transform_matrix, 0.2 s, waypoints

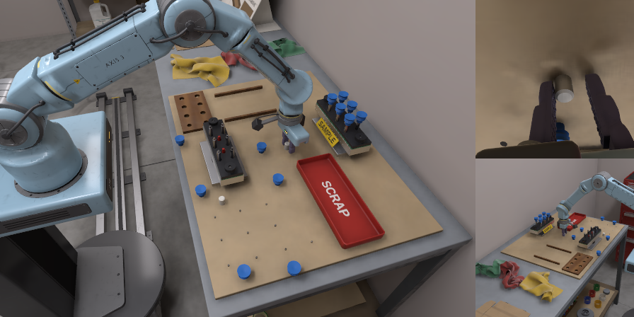R 681 -1 31, 0 0 -100, 13 -99 0, 28. Base. Camera 368 -617 683, 18 66 -73, 96 -27 -2
matrix: 0.991 0.133 0.001 0.681 0.133 -0.991 -0.001 -0.001 0.001 0.001 -1.000 0.031; gripper: 0.028
base: 0.000 0.000 0.000

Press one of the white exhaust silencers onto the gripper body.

matrix: 0.990 0.143 0.001 0.681 0.143 -0.990 -0.003 -0.001 0.000 0.003 -1.000 0.032; gripper: 0.008
